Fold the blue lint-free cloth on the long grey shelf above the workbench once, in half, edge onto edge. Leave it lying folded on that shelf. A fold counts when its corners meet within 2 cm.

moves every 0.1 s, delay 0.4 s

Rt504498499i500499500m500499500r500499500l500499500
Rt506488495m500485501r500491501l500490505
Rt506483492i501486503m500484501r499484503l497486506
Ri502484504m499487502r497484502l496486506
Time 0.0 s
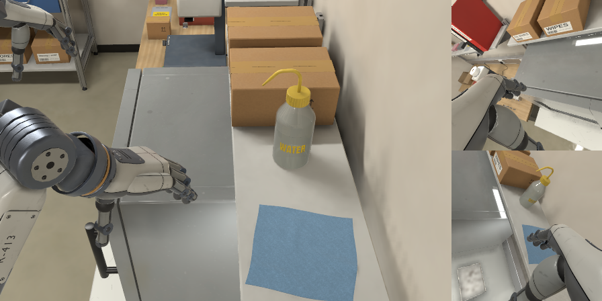C543 R471625351499600500569500572096t515488623i521606624m504606625r487607622l472604602e422626305 L415626444501600500431501428096t515512623i521394624m504394625r487393622l472396602e340598458

Ri502484503m499484499r497484501l497485504
Rt500498499i501484501m500484498r498484500l498485503
Ri499484500m501484497r500484499l499485502
Ri499484499m501485496r501485498l501486501
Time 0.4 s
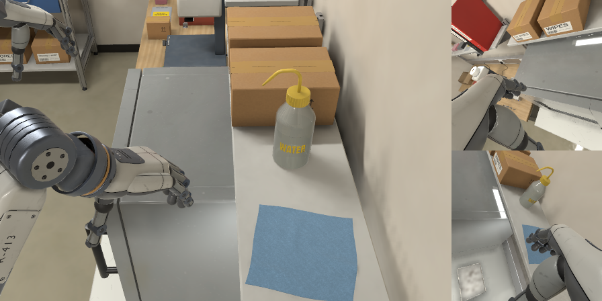C543 R471625351499600500569500572096t521475618i522598626m504592626r487595624l470593608e422626305 L415626444501600500431501428096t515512623i521394624m504394625r487393622l472396602e340598458

Ri499486499m501486495r502485497l503487500
Ri499487498m501486494r502485496l505487499
Ri499488498m500487493r502486495l505488498
Ri499491498m500487493r502486494l505488497
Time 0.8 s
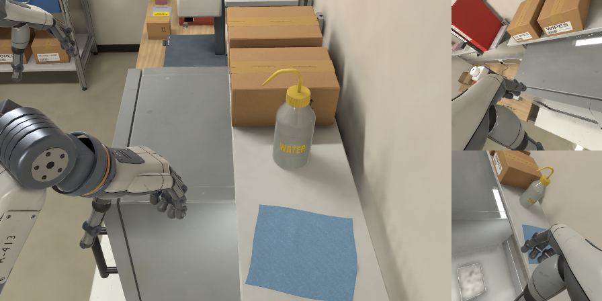C543 R471625351499600500569500572089t522471616i523577628m504574624r485575624l467575611e422626305 L415626444501600500431501428096t515512623i521394624m504394625r487393622l472396602e340598458

Rm500488492r502487493l505488496
Rm501489492r502487492l505488495
R505503502500503499500m501489491r502488492l505489495
R513507505501508497500m501490490r502489491l504489494
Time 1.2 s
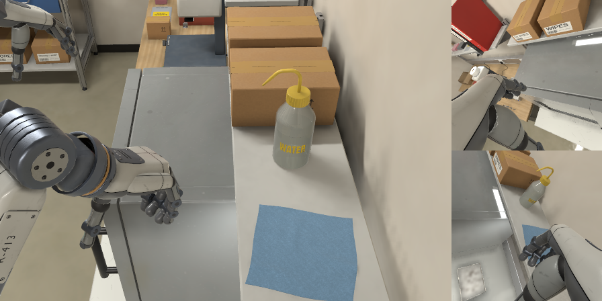C543 R471625351499600500569500572072t521471616i521560626m504556617r487557618l473559610e422626305 L415626444501600500431501428096t515512623i521394624m504394625r487393622l472396602e340598458

R520512509501512496500m501491490r502490490l504490493
R524516511501514495500m500492489r501490490l504493494
R526519511502516494500m500493489r501491489l504495495
R526519511502516494500m500494489r501493490l502497495
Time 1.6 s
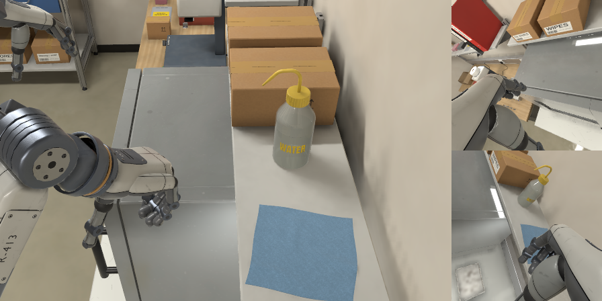C543 R473626352500600500572499570063t522471615i521557625m506542606r489540609l478544604e422626306 L415626444501600500431501428096t515512623i521394624m504394625r487393622l472396602e340598458

R525519511502516494500m500497491r501495492l502498496
R525521511502516494500m500499493r500498493l502499496
R524521511502516494500m500501495r500499494l503499496
R524521511501516494500m500501495r500500495l503499496
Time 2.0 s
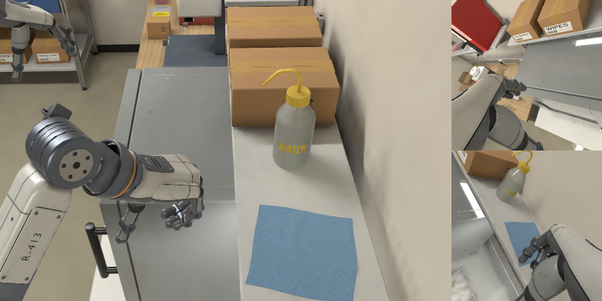C543 R484633357508600502585492552058t522471615i521557625m506532592r491529596l481534597e425631306 L415626444501600500431501428096t515512623i521394624m504394625r487393622l472396602e340598458

R523522511501516494500m500502496r500500495l503499496
R522522511501516494500m500502496r500500495l502499496
R522522511502516493500m500502496r500500495l502499496
R522523511502516493500m500502496r500501495l502499496
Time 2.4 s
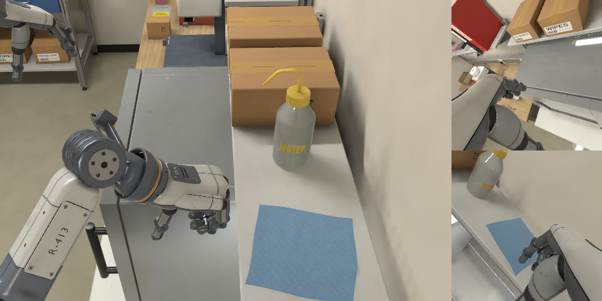C543 R495642361517599501594483530057t521471616i521557625m506530583r492526588l481531591e428635308 L415626444501600500431501428096t515512623i521394624m504394625r487393622l472396602e340598458

R522524511502516494500m500502496r499501496l502500496
R521524511502516494500m500502496r499501496l503500496
R518522511502513494500m500502497r499501496l502500496
R513517508502510496500r500502496l502500496
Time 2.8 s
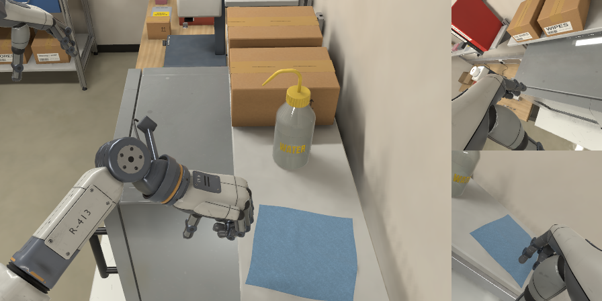C543 R505653366526597498597475506059t521471616i521557625m506533577r492526582l481530586e429629311 L415626444501600500431501428096t515512623i521394624m504394625r487393622l472396602e340598458

R508510504501506498500r500502496l502500496
R503504501501503499500r500502496l502500496
R500500500r499502496l502500496
Rr499502496l502501496
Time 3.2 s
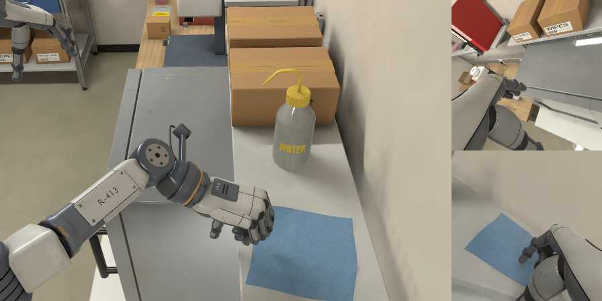C543 R514663370532594493593467485060t521471616i521557625m506535573r491528576l482529582e433621321 L415626444501600500431501428096t515512623i521394624m504394625r487393622l472396602e340598458

Rr499502497l502501496
R500501499r500502497l502501496
R501504498l501501496
R501505498499500499500l501501496
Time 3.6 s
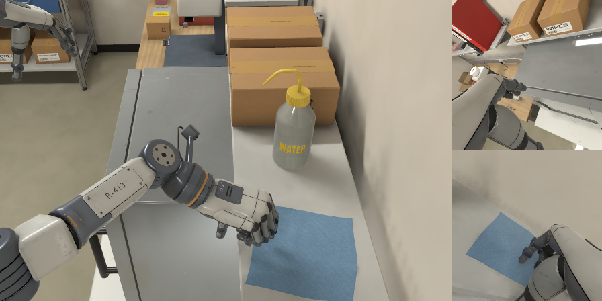C543 R515664370533594493592466480060t521471616i521557625m506536572r491530571l482529577e434619324 L415626444501600500431501428096t515512623i521394624m504394625r487393622l472396602e340598458

R501505497l501501496
R500505498l501501496
R500506499l501501496
R500506500l501501496
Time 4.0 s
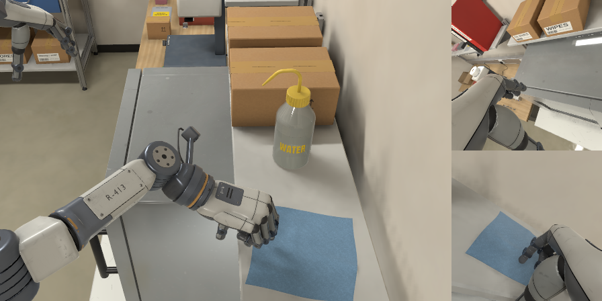C543 R515665370533594493592466480060t521471616i521557625m506536572r491533567l481530572e434620324 L415626444501600500431501428096t515512623i521394624m504394625r487393622l472396602e340598458

R500506500l501502496
R500506500
R500500500l500502497
Ri500499501
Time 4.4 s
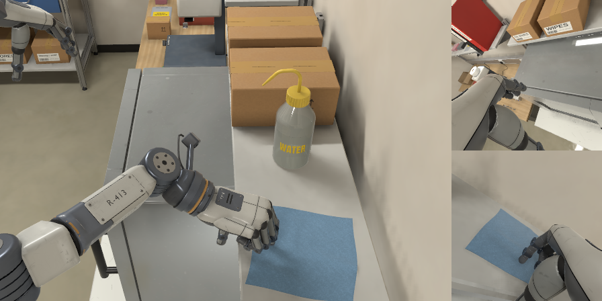C543 R515667369534594492592465481060t521471616i521557625m506536572r491533567l481531568e435621323 L415626444501600500431501428096t515512623i521394624m504394625r487393622l472396602e340598458

hold
hold
Ri501501500
Ri501503500
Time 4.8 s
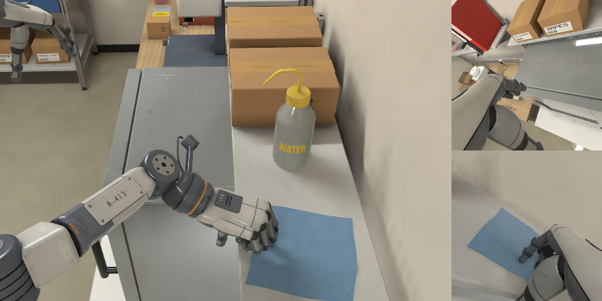C543 R515668369534594492592465481060t521471616i521557625m506536572r491533567l480533563e435621323 L415626444501600500431501428096t515512623i521394624m504394625r487393622l472396602e340598458

Ri501506500
R496502497499499496500
R491503493498497490500i500501500
R486504489498495487500i499496500
R483502491498493485500i499495499
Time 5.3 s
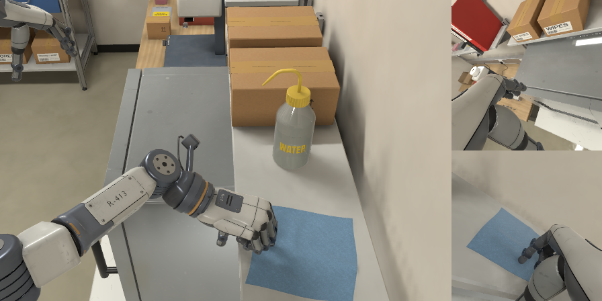C543 R515668369534594492592465480060t521471616i521557626m506536572r491533567l480533563e435621323 L415626444501600500431501428096t515512623i521394624m504394625r487393622l472396602e340598458

R482503491498492484500
R481506490498492483500
R481508486498492483500i500499500
R484507488499494485500
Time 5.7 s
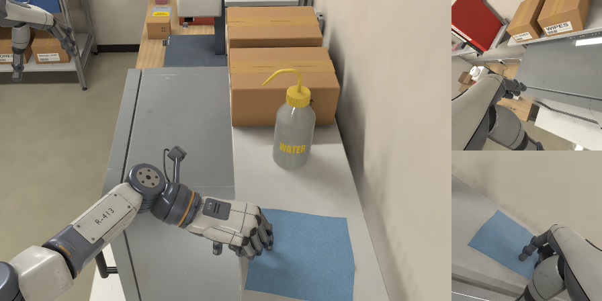C543 R512669366546589492587454485062t521471616i522561626m506536572r491533567l480533563e433629315 L415626444501600500431501428096t515512623i521394624m504394625r487393622l472396602e340598458

R491506493500496491500
R498504497500499497500
hold
R501503500i500494498
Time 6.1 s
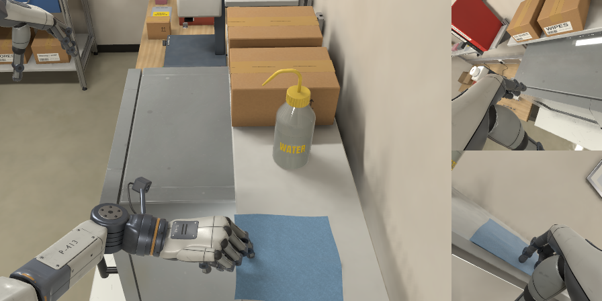C543 R505670363567574497574433496061t522471616i521559626m506536572r491533567l480533563e425626308 L415626444501600500431501428096t515512623i521394624m504394625r487393622l472396602e340598458

R501503499499500501500i500495499
R501503499t501498499i500496499
Rt500503502
Rt499513507i499501499
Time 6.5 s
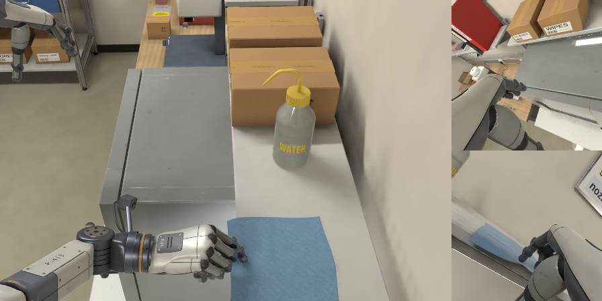C543 R503670362573568500568427498061t521471616i521560626m506536572r491533567l480533563e423624307 L415626444501600500431501428096t515512623i521394624m504394625r487393622l472396602e340598458

Rt498519508
Rt497524507i500497499
Rt497534506
Rt498537503i500496500
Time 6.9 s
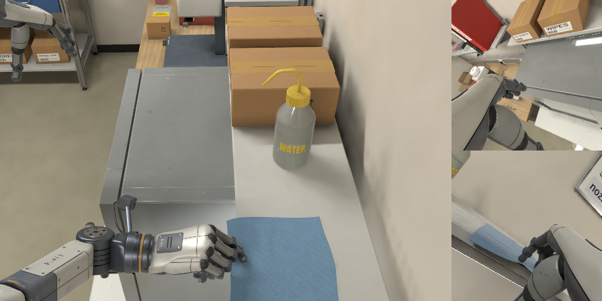C543 R503670361573568500568427499061t522471616i522559626m506536572r491533567l480533563e423624307 L415626444501600500431501428096t515512623i521394624m504394625r487393622l472396602e340598458

Rt500535500i499494499
R501503500t503534496i499491498
Rt503528494i499489497
Ri499487496
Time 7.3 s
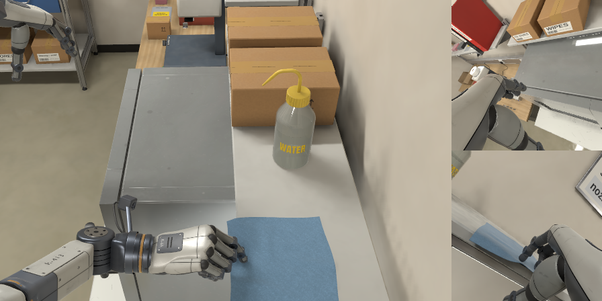C543 R503670361573568499568427499035t519498625i521560626m506536572r491533567l480533563e423624308 L415626444501600500431501428096t515512623i521394624m504394625r487393622l472396602e340598458

Ri499487495
Rt502512494
Rt503517491i500488496
Rt504521488
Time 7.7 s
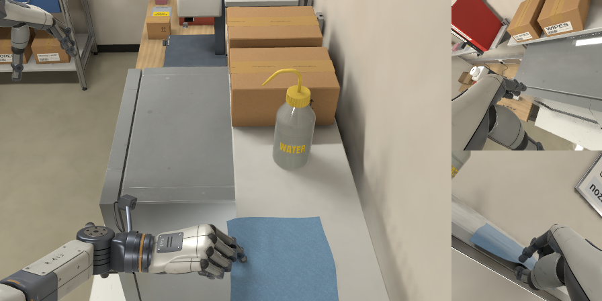C543 R503670362573568499568427499000t520541624i521559626m506536572r491533567l480533563e423624308 L415626444501600500431501428096t515512623i521394624m504394625r487393622l472396602e340598458

Rt504524485i500488495
R502503499t503525484i500488496e500510496
Rt501523485i499487495e499516493
Rt498499502e499516494
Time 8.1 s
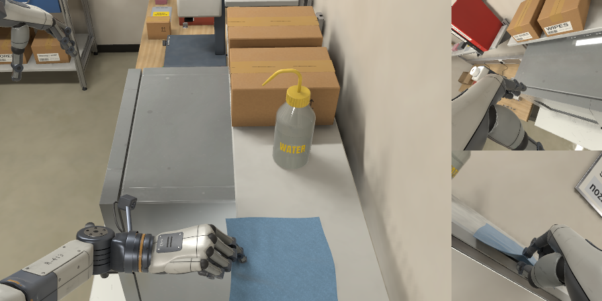C543 R503670362573568499568427499000t520546622i521559626m506536572r491533567l480533563e423624308 L415626444501600500431501428096t515512623i521394624m504394625r487393622l472396602e340598458

R503503499t497498502e500514496
Rt497500502i499486495e500514496
R502503498500501501500t498499501e500513497
Re499512496
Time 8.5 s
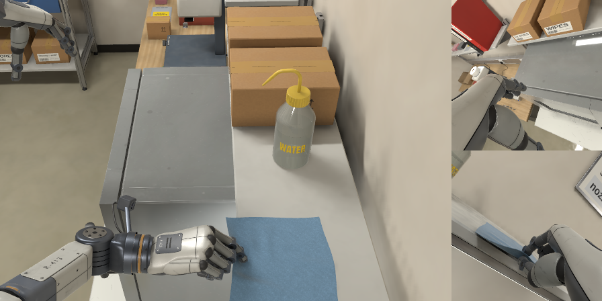C543 R502670361573568499568427499000t522553618i523562627m506536572r491533567l480533563e423627306 L415626444501600500431501428096t515512623i521394624m504394625r487393622l472396602e340598458

Rt498498501e500512498
R503501499499500506500
R504496498499499514500t499499501
R506492498500499518500
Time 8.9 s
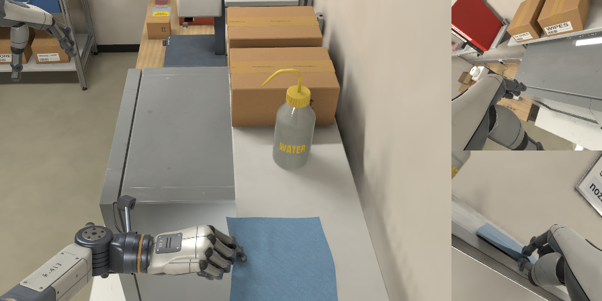C543 R502670362573568500568427499000t521550621i523561626m506536572r491533567l480533563e422633303 L415626444501600500431501428096t515512623i521394624m504394625r487393622l472396602e340598458

R506490499500500519500t500502499i499489496
R506490499500500519500t501507498
R506492500500500519500t502510496
R506493501500500518500t502507497
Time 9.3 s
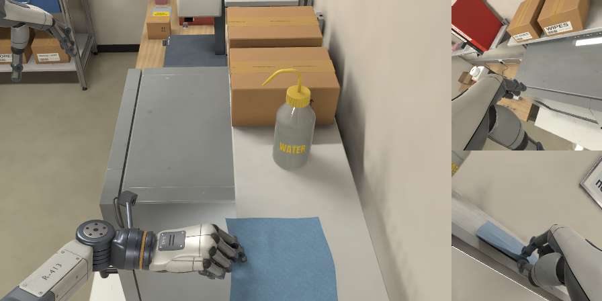C543 R503669361567574500574433500000t520547622i523559626m506536572r491533567l480533563e421634302 L415626444501600500431501428096t515512623i521394624m504394625r487393622l472396602e340598458

R506496501500500518500t502506497
R507498500501500519500
R508499499500500518500
R510500499500500518500
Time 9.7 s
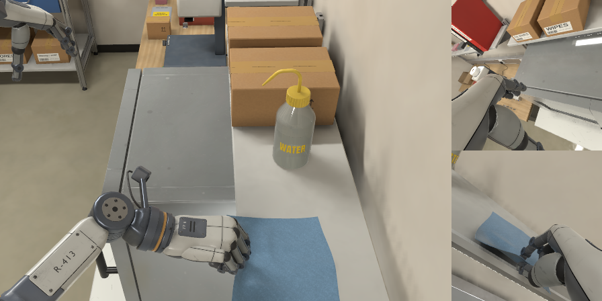C543 R505666361543590500590457500000t519545623i524556625m506536572r491533567l480533563e423636304 L415626444501600500431501428096t515512623i521394624m504394625r487393622l472396602e340598458

R511500500500500519500
R513501501500500518500t503506498e525510544
R515502501499500517500e521496544
R515501500499500512500e515491537
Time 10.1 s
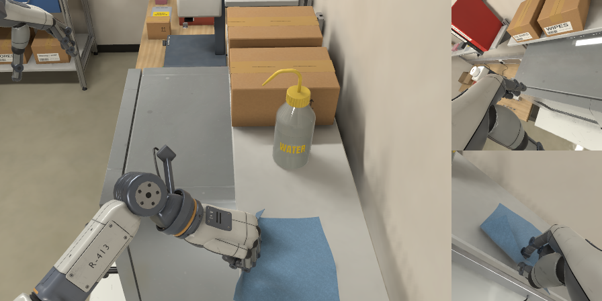C543 R507665361517599500599483500000t518544623i524555625m506536572r491533567l480533563e432644312 L415626444501600500431501428096t515512623i521394624m504394625r487393622l472396602e340598458

R512501500499500506500
R508501499499500502500
hold
R502500499
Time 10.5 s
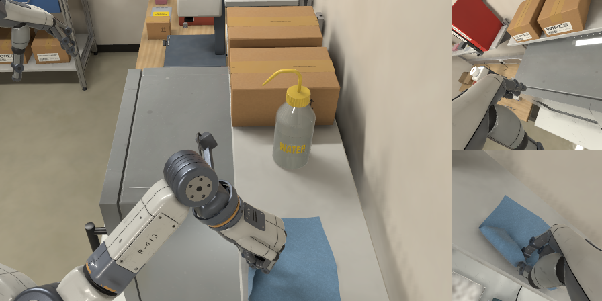C543 R512664361489599500599511500000t518544623i524555625m506536572r491533567l480533563e443649330 L415626444501600500431501428096t515512623i521394624m504394625r487393622l472396602e340598458

hold
hold
hold
hold
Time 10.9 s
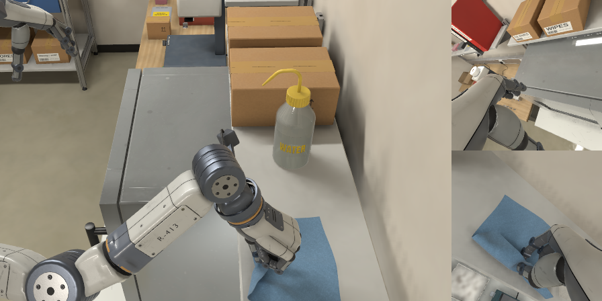C543 R515664362483598500598517501000t519544623i524555625m506536572r491533567l480533563e446646338 L415626444501600500431501428096t515512623i521394624m504394625r487393622l472396602e340598458

hold
hold
hold
hold
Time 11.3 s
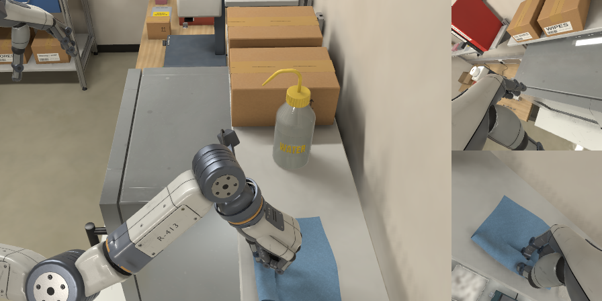C543 R515664362483599499599517501000t519544623i524555625m506536572r491533567l480533563e446646338 L415626444501600500431501428096t515512623i521394624m504394625r487393622l472396602e340598458

R509499501501497496500
R520498501501495491500
R528499502500496488500
R532501503500498487500
